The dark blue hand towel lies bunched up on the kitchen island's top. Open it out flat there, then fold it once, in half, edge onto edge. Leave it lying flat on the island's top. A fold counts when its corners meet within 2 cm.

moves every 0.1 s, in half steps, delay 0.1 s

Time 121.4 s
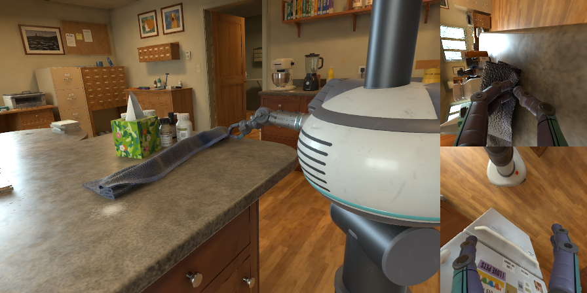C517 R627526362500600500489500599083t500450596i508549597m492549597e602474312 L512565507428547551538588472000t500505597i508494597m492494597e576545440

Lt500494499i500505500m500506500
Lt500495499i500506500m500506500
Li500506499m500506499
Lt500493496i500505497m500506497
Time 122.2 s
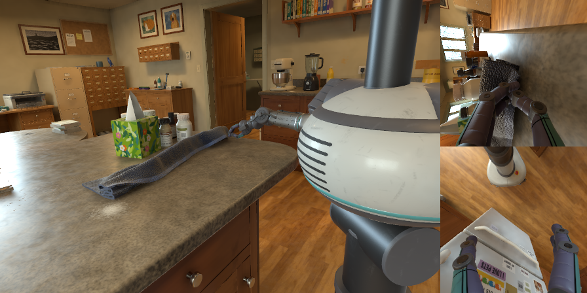C517 R627526362500600500489500599083t500450596i508549597m492549597e602474312 L512565507428547551538588472000t500491592i508505594m492506593e576545440

L510480493494500492500t500490492i500508495m500508495
L520464486490500485500t500491493i500507496m500507496
L524456482489500481500
L523458482487500482500t500493494e513474505
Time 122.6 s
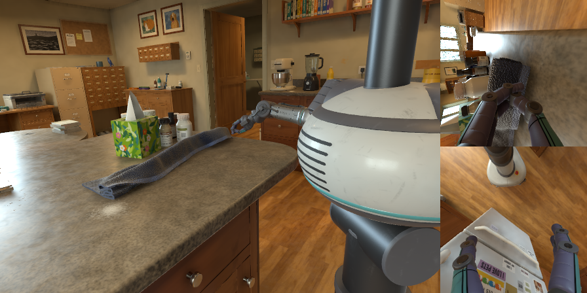C517 R627526361500600500489500599083t500450596i508549597m492549597e602474312 L515559504433557548546582467000t500489590i508506593m492507593e579540441

L513474489490500489500t500493495
Lt500513506i500493504m500492504
hold
hold
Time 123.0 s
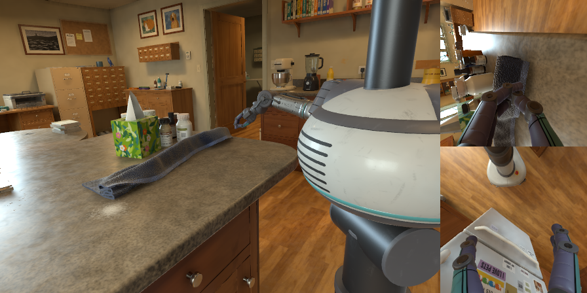C517 R627526362500600500489500599083t500450596i508549597m492549597e602474312 L517556503436562545550578464000t500493592i508504595m492504594e580538441

Li500495502
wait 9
Lt500508503
hold
hold
hold
hold
hold
Lm500494503
hold
hold
Li500494503
hold
hold
hold
hold
hold
hold
hold
L501504497504500503500t500507503
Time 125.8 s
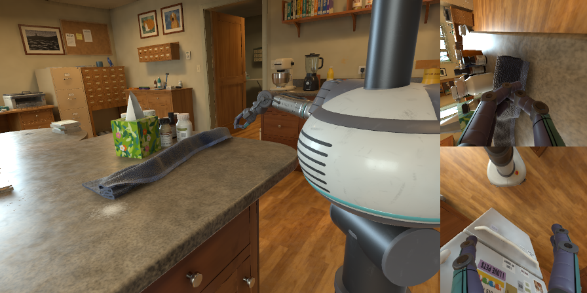C517 R627526361500600500489500599083t500450596i508549597m492549597e602474312 L517556503436562545550579464000t500495592i508504595m492504595e580538441

L502510495505500506500t500510503i500491503m500491503
L505514491506500508500t500516504i500484504m500484504
L505518491508498512500t500522503i500479503m500479503
L505522491509500514500t500522503i500478503m500478503
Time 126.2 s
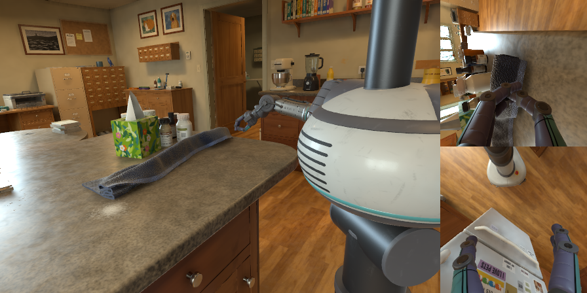C517 R627526361500600500489500599083t500450596i508549597m492549597e602474312 L518559501432556548545583468000t500500591i508499596m492500595e583541439

L504522489510500511500
L504516489509500509500
L503512492506500508500t500504501m500497500
hold
